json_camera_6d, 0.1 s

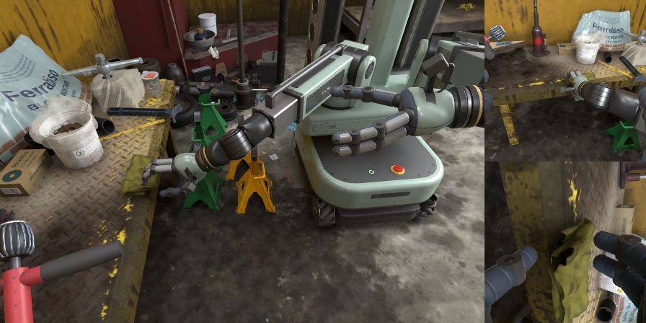R -226 64 755, -86 42 29, -51 -61 -61, 49, tips 0 -34 145, 12 33 146, -12 33 147. L 158 -74 460, -96 2 29, 20 -67 71, 126, tips 0 75 145, 12 -74 147, -12 -74 147. Camera 1024, -4 -73 -68
{"right": {"position": [-0.226, 0.064, 0.755], "rotation": [0.082, 0.672, -0.736, -0.509, -0.607, -0.610], "gripper": 0.049, "thumb": [0.000, -0.034, 0.145], "index": [0.012, 0.033, 0.146], "middle": [-0.012, 0.033, 0.147]}, "left": {"position": [0.158, -0.074, 0.460], "rotation": [-0.213, -0.741, -0.637, 0.203, -0.671, 0.713], "gripper": 0.126, "thumb": [0.000, 0.075, 0.145], "index": [0.012, -0.074, 0.147], "middle": [-0.012, -0.074, 0.147]}}

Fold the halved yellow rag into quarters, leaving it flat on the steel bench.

{"right": {"position": [-0.235, 0.059, 0.747], "rotation": [0.082, 0.672, -0.736, -0.509, -0.607, -0.611], "gripper": 0.050, "thumb": [0.000, -0.034, 0.145], "index": [0.012, 0.033, 0.146], "middle": [-0.012, 0.032, 0.147]}, "left": {"position": [0.158, -0.074, 0.460], "rotation": [-0.213, -0.741, -0.637, 0.202, -0.671, 0.713], "gripper": 0.126, "thumb": [0.000, 0.075, 0.145], "index": [0.012, -0.074, 0.147], "middle": [-0.012, -0.074, 0.147]}}
